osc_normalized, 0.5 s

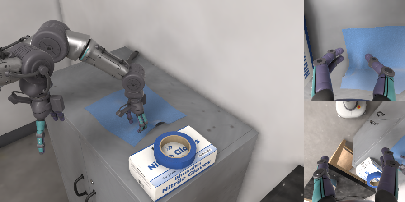R 274 27 218, 0 0 -100, 0 100 0, 83, tips 0 -50 96, 8 49 97, -8 49 97. L 423 248 52, 1 0 -100, -75 66 0, 35, tips 0 24 96, 8 -23 97, -8 -23 97. Camera 533 -398 662, -8 78 -62, 99 10 1

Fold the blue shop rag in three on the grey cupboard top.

[0.000, 0.000, 0.000, 0.000, 0.000, 0.000, -1.00, 0.000, 0.000, 0.000, 0.000, 0.000, 0.000, 0.000, 0.000, 0.000, -0.003, -0.011, -0.002, -0.005, 0.005, 0.083, 0.32, 0.000, -0.028, 0.000, 0.000, 0.022, 0.000, 0.000, 0.025, 0.000]
